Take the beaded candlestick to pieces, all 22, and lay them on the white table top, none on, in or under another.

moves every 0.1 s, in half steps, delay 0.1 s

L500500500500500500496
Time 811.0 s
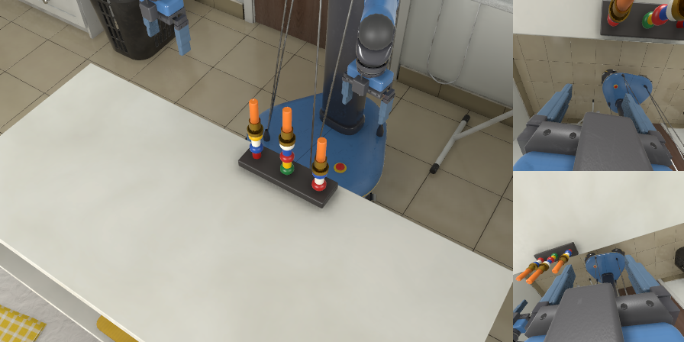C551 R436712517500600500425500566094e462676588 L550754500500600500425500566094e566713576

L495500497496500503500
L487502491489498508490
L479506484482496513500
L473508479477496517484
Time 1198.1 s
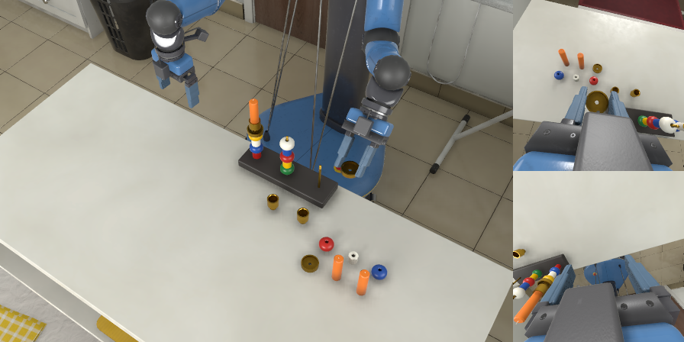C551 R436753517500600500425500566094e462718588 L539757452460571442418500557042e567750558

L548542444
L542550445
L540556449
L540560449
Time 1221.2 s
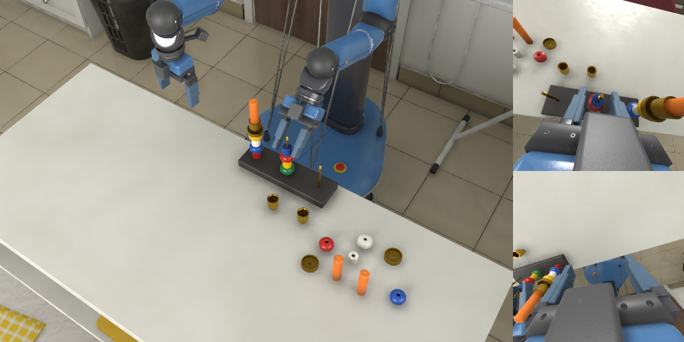C551 R436753517500600500425500566094e462718588 L501774485460570441418500557044e567755584

hold
L500498500500500500497
hold
L500500500500500500497
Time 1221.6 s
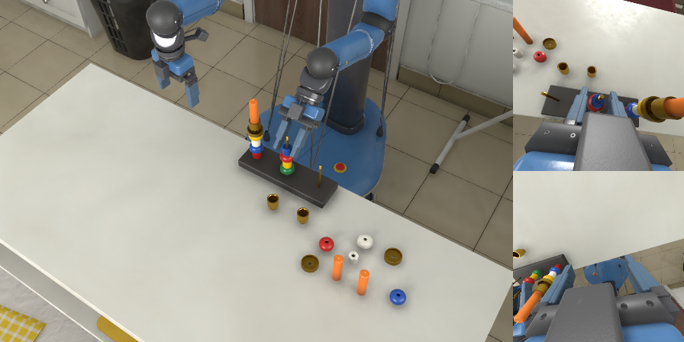C551 R436753517500600500425500566094e462718588 L501773485460570441417500556038e567755584

hold
L500500500500500500497
hold
L501498503500500500497
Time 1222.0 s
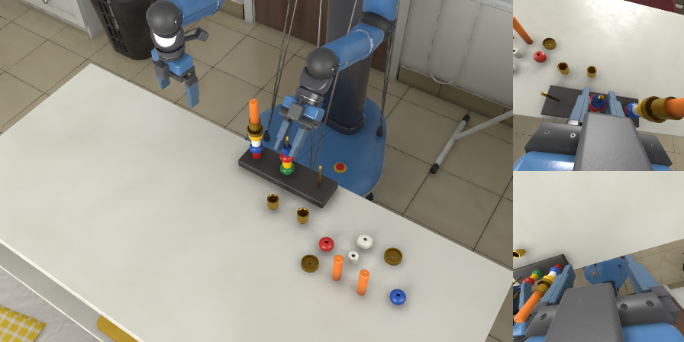C551 R436753517500600500425500566094e462718588 L501774485460570441417500556032e567755583

hold
L500500500500500500497
hold
L500500500500500500497
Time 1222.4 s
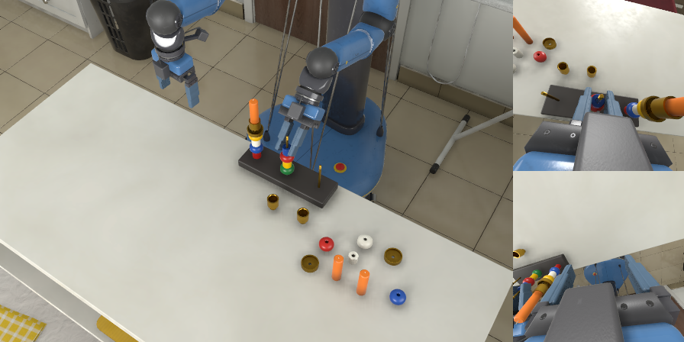C551 R436753517500600500425500566094e462718588 L501774485460570441417500556026e567755584

hold
L500498500500500500497
hold
L500498500500500500497
L500500500500500500497
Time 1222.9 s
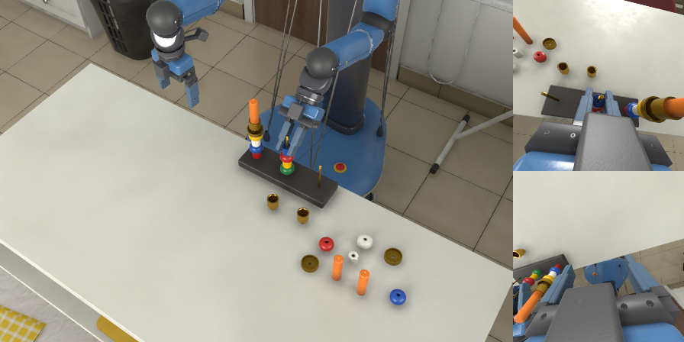C551 R436753517500600500425500566094e462718588 L501774485460571441417500556022e567755583

L500500500500500500497
L502500501500500500497
L502500501500500500497
L499498502500500500497
L499498502500500500497
L500500500500500500497
L500498500500500500497
L500490500500500500497
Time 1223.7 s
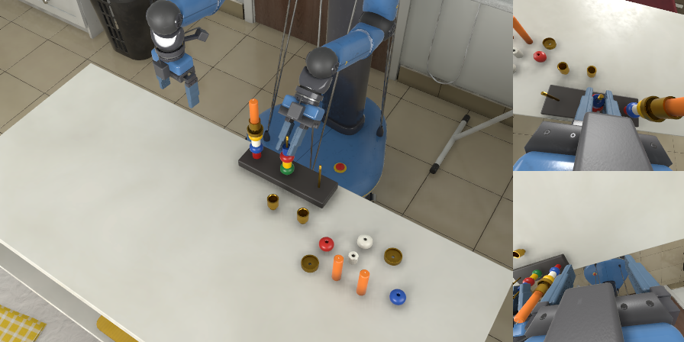C551 R436753517500600500425500566094e462718588 L501774485460571441417500556022e567755583

L499480502500500500497
L499470502500500500497
L499462502500500500497
L500460500500500500497
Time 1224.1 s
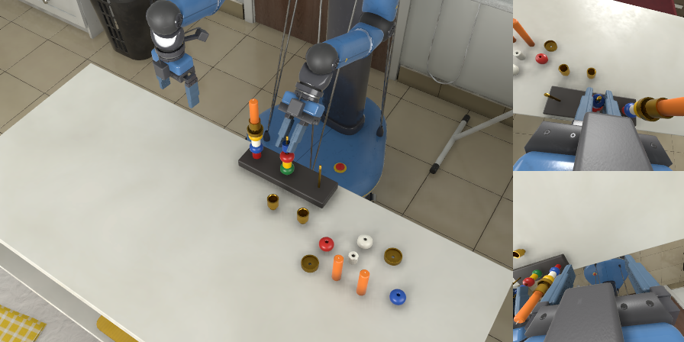C551 R436753517500600500425500566094e462718588 L501769485460571441417500556022e566755582

L501460498
L501458498
L498460499
L499462497500500500497
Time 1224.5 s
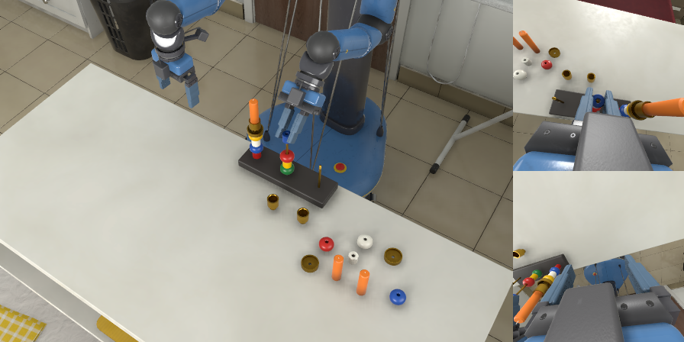C551 R436753517500600500425500566094e462718588 L501759485460571441417500556022e563754578

L505464494500500500497
L519472481500500500497
L533482468
L547490454
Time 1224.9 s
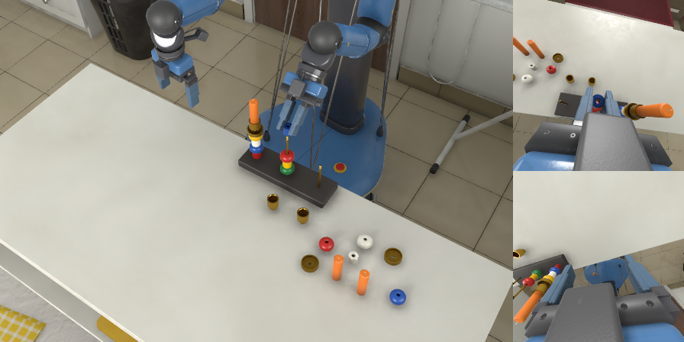C551 R436753517500600500425500566094e462718588 L503753482460571441418500557022e562754574

L557496447
L563500445
L564502443
L563510445
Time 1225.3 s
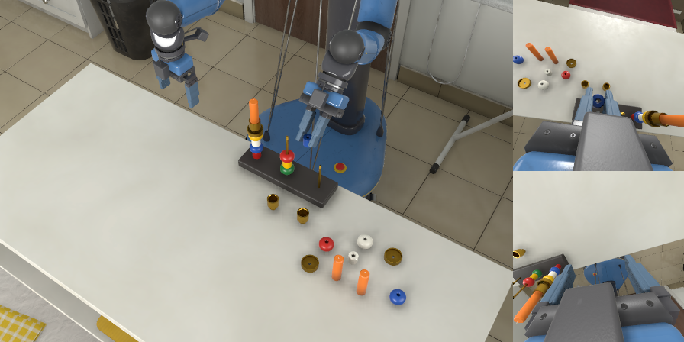C551 R436753517500600500425500566094e462718588 L516752470460571442418500557022e562753568

L559520448
L549534446
L537548447
L523562456
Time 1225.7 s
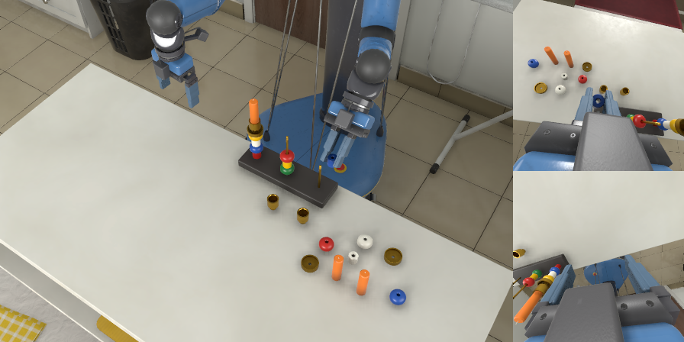C551 R436753517500600500425500566094e462718588 L528758458460571442418500557022e564751562

L512572464
L504572466
L499570468500498500497
L501566473500498500497
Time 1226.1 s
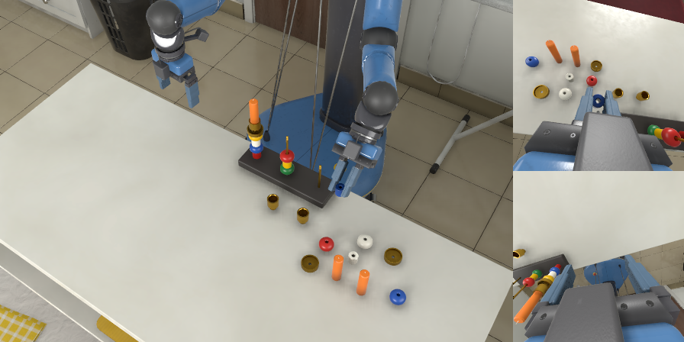C551 R436753517500600500425500566094e462718588 L531774449460571442417500556022e565751560

L501562480498500499497
L501554485
L501546489
L501544494
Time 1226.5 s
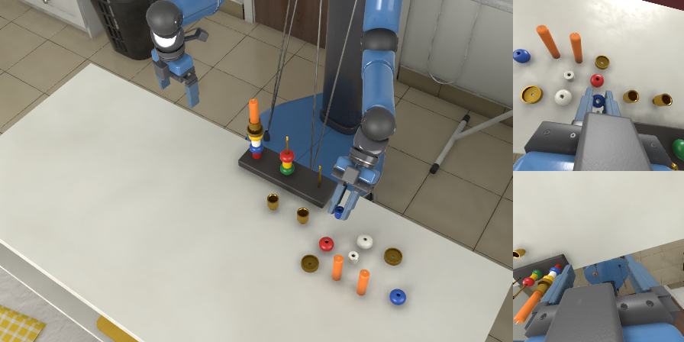C551 R436753517500600500425500566094e462718588 L531787444460571441417501556022e565750558

L499542497
L499534502
L498522504
L499512502
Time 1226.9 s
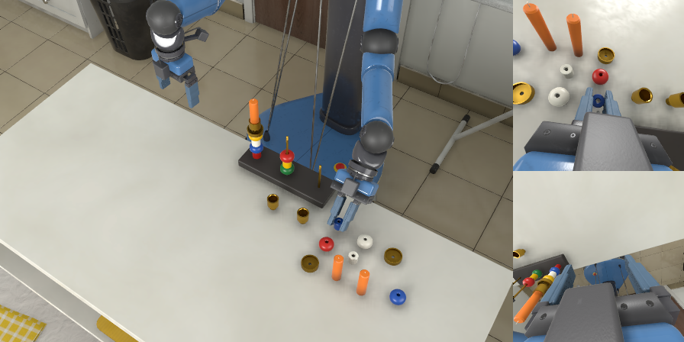C551 R436753517500600500425500566094e462718588 L531796444461571441417501556022e565750558

hold
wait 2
L499500502
L499502502
L500504500
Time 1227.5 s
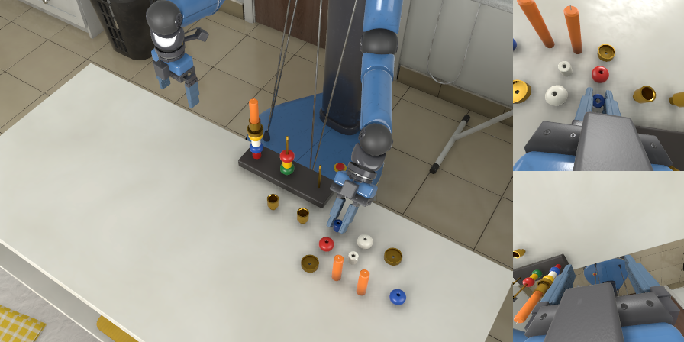C551 R436753517500600500425500566094e462718588 L531797444461571441417501556022e565750558

hold
L503500499
L503500499
hold
